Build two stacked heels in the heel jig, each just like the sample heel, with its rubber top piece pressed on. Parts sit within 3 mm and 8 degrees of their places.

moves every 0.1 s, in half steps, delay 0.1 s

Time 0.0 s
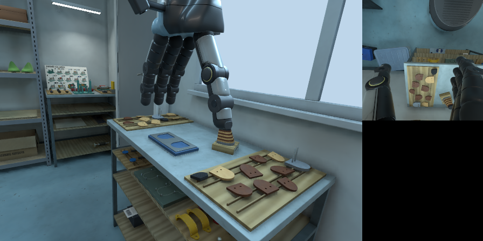C514 R501511333500600500442500582152t500408676i530590678m500590678r470590678e461334334

hold
Ri500503499r500503499
Ri500513494r500513494
Ri500520490r500520490
Ri500528483r500528483
Ri500522485r500522485
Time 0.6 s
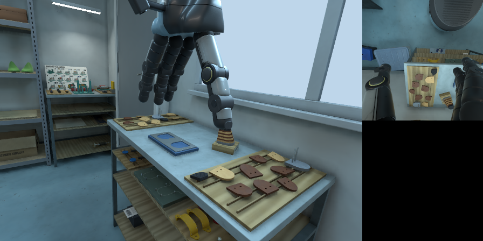C514 R501511333500600500442500582152t500408676i530605671m500590678r470605671e461334334

Ri500512491r500512491
Ri500506494r500506494
hold
Ri500503497r500503497
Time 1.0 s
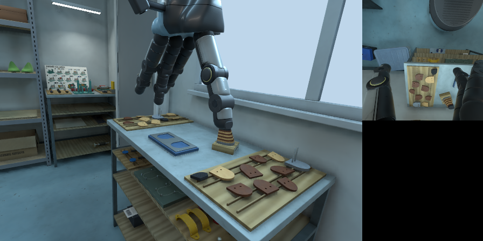C514 R501511333500600500442500582152t500407676i530622660m500590678r470622660e461334334

Ri500503497r500503497
R500498500i500503497r500503497
Ri500503497r500503497e494502500
Ri500503497r500503497
Ri500503497r500503497e488504499
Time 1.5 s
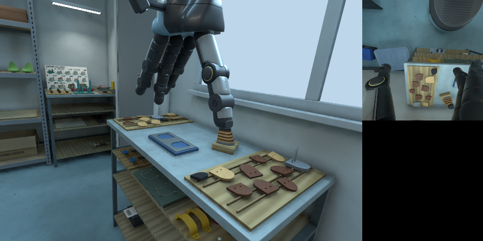C514 R501511333500600500442500582152t500407676i530619662m500590678r470619662e460334334

Ri500503497r500503497e485506500
Ri500503497r500503497e483506502
Ri500504497r500504497e481506501
Re480508499
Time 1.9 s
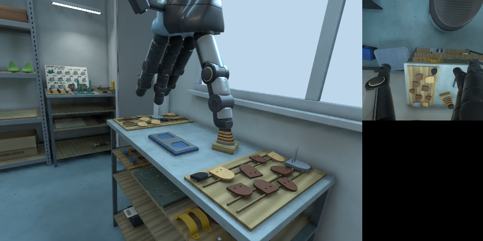C514 R501511333500600500442500582152t500407676i530617664m500590678r470617664e457335334

Re477510500
R500498500i500505496r500505496e475510499
Ri500505496r500505496e473512499
Ri500504496r500504496e473512501
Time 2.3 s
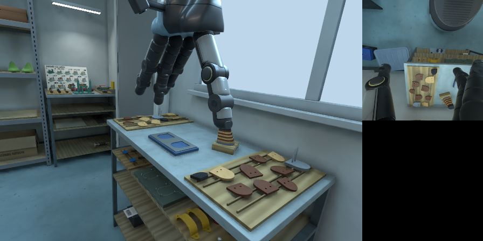C514 R501511333500600500442500582152t500407676i530621661m500590678r470621661e452337334

Re472514503
Ri500503497r500503497e470514502
Ri500503497r500503497e471516500
Re471516500
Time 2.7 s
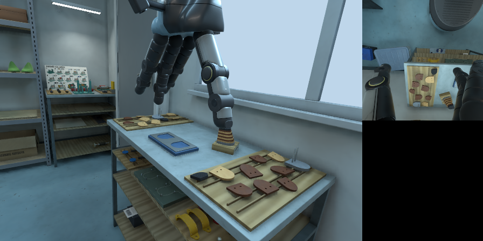C514 R501511333500600500442500582152t500407676i530621660m500590678r470621660e446340334

Re471518500
Re470518502
Ri500503497r500503497e470518502
Re472520503
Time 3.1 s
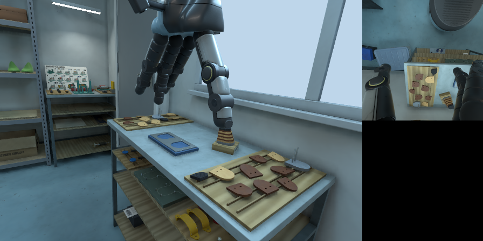C514 R501511333500600500442500582152t500407676i530621661m500590678r470621661e440344335

Re472520503
Ri500503497r500503497e472520503
Re472522503
Ri500503497r500503497e472524503
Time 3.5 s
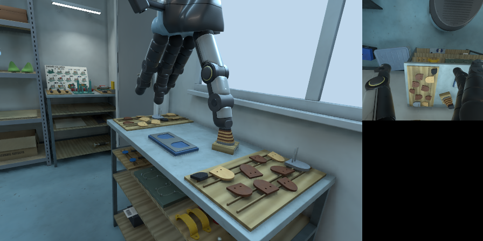C514 R501511333500600500442500582152t500407676i530619662m500590678r470619662e433348335

Ri500503497r500503497e472524503
Ri500503497r500503497e474524503
Ri500503497r500503497e478520504
R500502500e483518502
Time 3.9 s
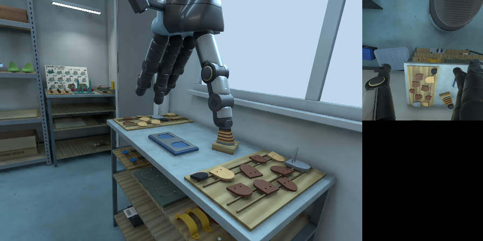C514 R501511333500600500442500582152t500407676i530617664m500590678r470617664e427353336

Ri500505496r500505496e487514501
Ri500506495r500506495e489512501
hold
Ri500505496r500505496e496508501
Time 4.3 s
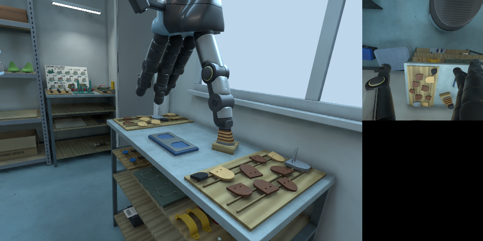C514 R501511333500600500442500582152t500407676i530618663m500590678r470618663e423356336

R500502500i500505496r500505496
Ri500505496r500505496
Ri500503497r500503497
hold
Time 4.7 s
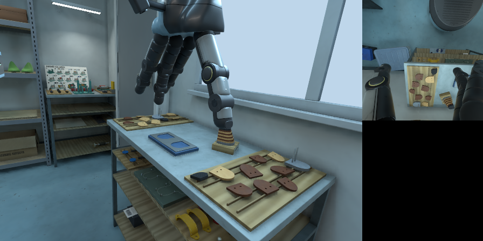C514 R501511333500600500442500582152t500407676i530622659m500590678r470622659e423357336

hold
hold
B506500500
B518500500
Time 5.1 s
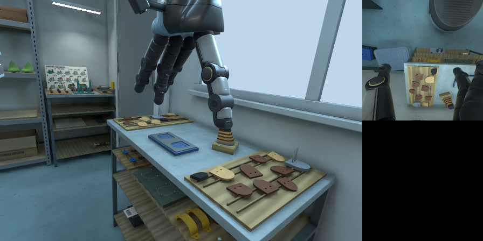C514 R501511333500600500442500582152t500407676i530624657m500590678r470624657e423357336

B533500500
B546500500
B552500499
B553500499
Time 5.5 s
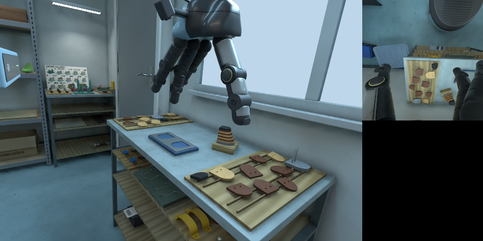C514 R512511341500600500442500582152t500407676i530624657m500590678r470624657e434357344

B548500499
B538500500
B523500500
hold
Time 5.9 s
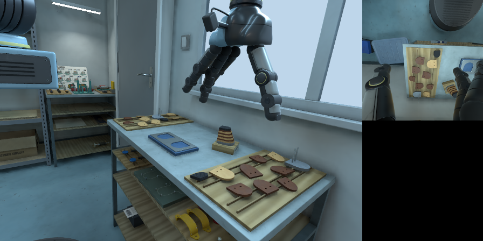C514 R529512353500600500442500582152t500407676i530624657m500590678r470624657e450357356

hold
hold
hold
hold
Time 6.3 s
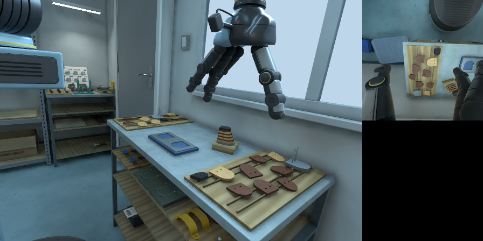C514 R530511353500600500442500582152t500407676i530624657m500590678r470624657e452357357

hold
R498502508500502500500t500503500m500498500
R495504519t500506500m500494500
R484508535500506500500t500509500m500491500
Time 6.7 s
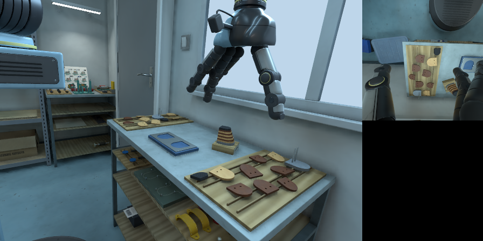C514 R530512354500600500443500582152t500408676i530624657m500590678r470624657e452357357

R476514549500508500500t500510500m500490500
R472518563500512500500t500510499m500490499
R468522572500514500500t500509499m500490499
R466522578500514500500t500507500m500489500
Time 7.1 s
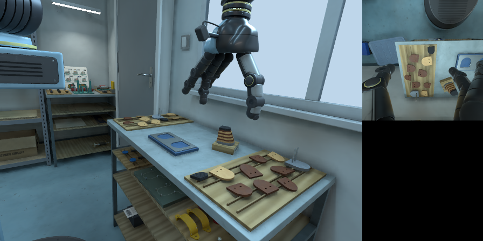C514 R525514364500600500448500586134t500420676i530624657m500577679r470624657e452356362

R466524580500512500500t500506500m500489500
R463526581500512500500t500506500m500489500
R461524581502514501500t500507500m500489500
R459522580502514501500t500508500m500489500
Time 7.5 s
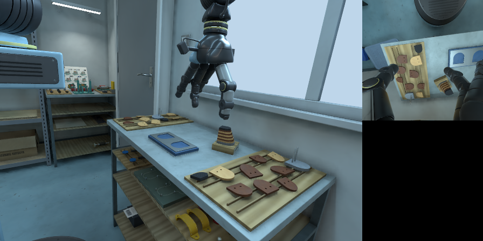C514 R518520381500600499457501590113t500428676i530624657m500564678r470624657e452356371

R461520581502512501500t500508500m500489500
R465522582500512500500t500509500m500495500
R466526580500514500500t500509500m500495500
R467526582502514501500t500509499m500496500
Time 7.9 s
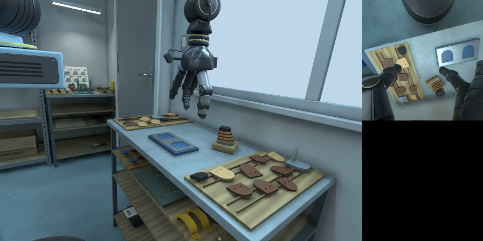C514 R509525399500600499467500594093t500436676i530624657m500552678r470624657e452357381

R469522581502512501500t500509499
R470524579500512500500t500503500m500499500
R467528580500514500500t500503500i500498502m500490499r500498502
R466526580502514501500t500501500i500501500m500499500r500501500
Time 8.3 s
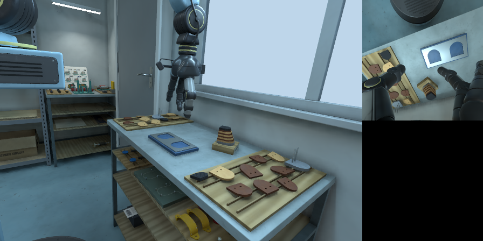C514 R502530417500600499477501597081t500445676i530624657m500549678r470624657e453359393

R462520577502512499500t500505500m500501500e490512559
R467518566502510499500e488512557
R474518555500510500500e494512544
R485512537500508500500e496510528
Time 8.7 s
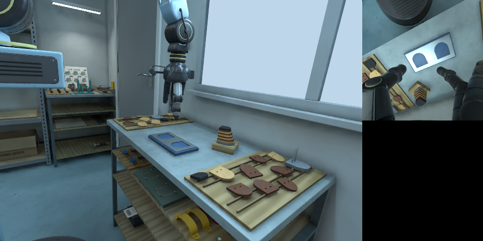C514 R495535433500600500487500599076t500448676i530624657m500547678r470624657e451362406

R490506522
R493502511
R497502503
hold
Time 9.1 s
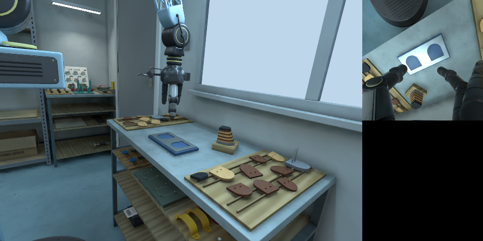C514 R492537439500600500491500600075t500449676i530624658m500548678r470624658e451364411

hold
R498500508502504501500
R495500517501506502500
R490500537501510502500
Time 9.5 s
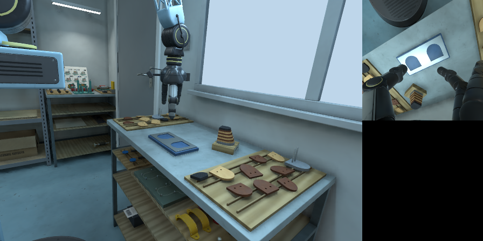C514 R492537440500600500492500600075t500449676i530624658m500548678r470624658e451364411

R486502556501516502500
R482502572501520502500
R478504581501522504500
R478504585503524505500
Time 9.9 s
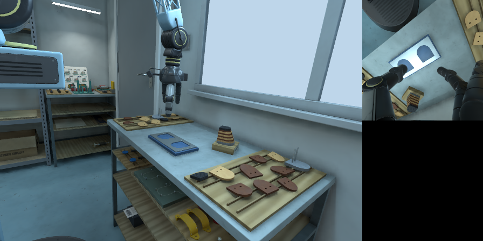C514 R489538451498600501503499600075t500449676i530624658m500548678r470624658e449366417

R480506588503524503500
R482506586503524503500
R478506585505524505500
R480502588505524505500
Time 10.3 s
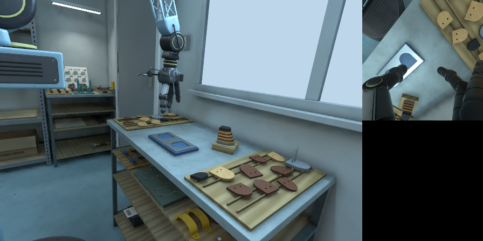C514 R484539470496600503522498598075t500449676i530624658m500548678r470624658e446370428

R481498590503524503500
R479500590503524503500e477520546
R480506586505524504500e481524545
R481508584505524504500
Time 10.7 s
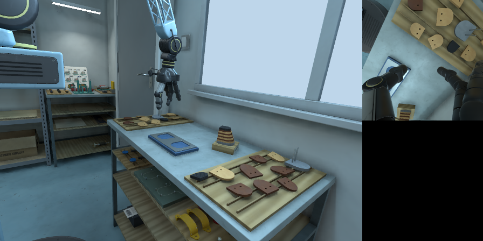C514 R480539490493600506540497592075t500449676i530624658m500548678r470624658e442374437

R483506584503524503500
R480504586503524505500
R478502587503524505500
R477502589505524504500
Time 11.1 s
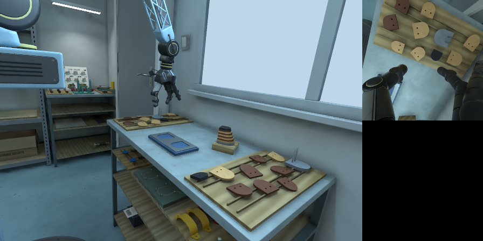C514 R475541509491599509556497583075t500449676i530624658m500548678r470624658e438380447

R476506587505522504500
R480522573503518503500
R485540554502512501500
R490552530502508501500
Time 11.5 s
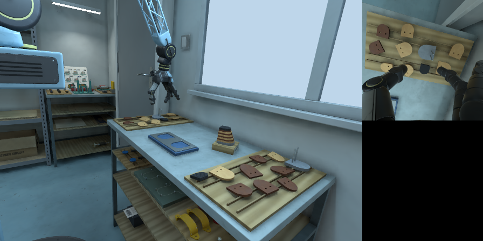C514 R471543527490599512569498572075t500449676i530624658m500548678r470624658e434387456

R494552513
R497540503
R498526501
R498512499
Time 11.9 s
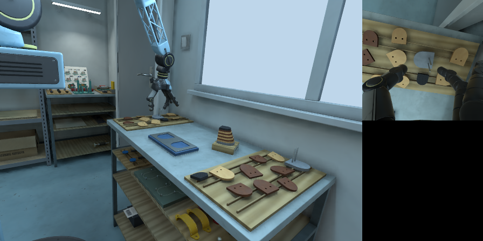C514 R469554532490599513572498569075t500449676i530624658m500548678r470624658e436395462

hold
hold
hold
Rt500502500m500499500
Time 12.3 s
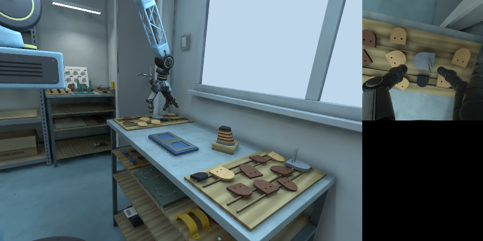C514 R469555532491599514572497569075t500449676i530624658m500548678r470624658e436396463

R499504502500496500500i500500499m500496500r500500499
R499508502500494500500t500501500i500501499m500499500r500501499
R499512502500494500500i500502498r500502498
R499512502500494500500t500501500i500503497r500503497
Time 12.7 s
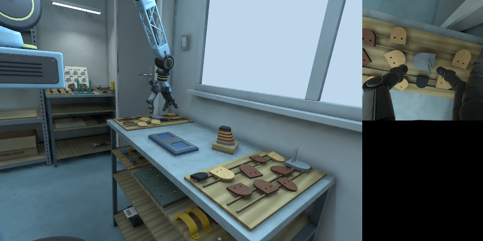C514 R469556533490599513570497572072t500450676i530622660m500546678r470622660e437397463

R499512502500494500500i500504497r500503497
R499512502499494502500r500503497
R501510502499496502500i500502498r500504496
R503508503498496499500i500501499
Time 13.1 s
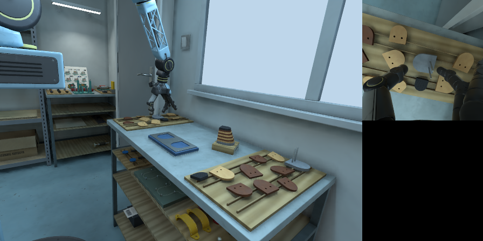C514 R468559533489599512566498575072t500451676i530624657m500546678r470622660e438399464

R501510502498494499500
R499512502500494500500r500505496
R502512501500496500500
R504510501500496500500r500503497
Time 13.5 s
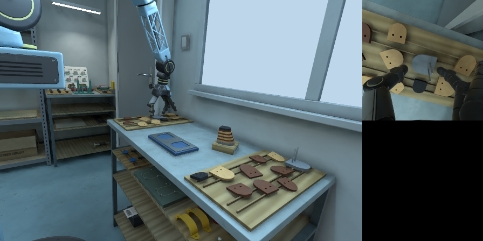C514 R469562534489599511564499577072t500451676i530625657m500546678r470624658e439402465

R502510501500496500500
R500510500
R498510501
R498510501
